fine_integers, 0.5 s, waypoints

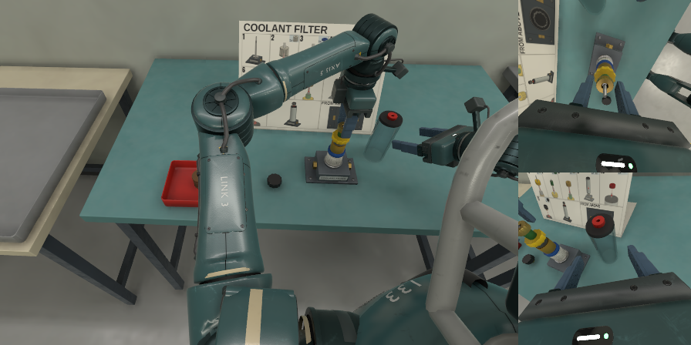R 532 -129 987, 71 43 -56, 53 -85 1, 80. L 526 41 1025, 0 0 -100, -100 -7 0, 40. Base. Camera 34 207 1483, 60 4 -80, 6 -100 0
53247,-12913,98702,-24728,-7069,-13203,7983,52647,4093,102468,22939,-21453,38,3983,0,0,0

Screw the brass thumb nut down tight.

53245,-12917,98648,-24694,-7145,-13180,7983,52674,4140,102444,30812,-6093,43,3982,50,-28,1
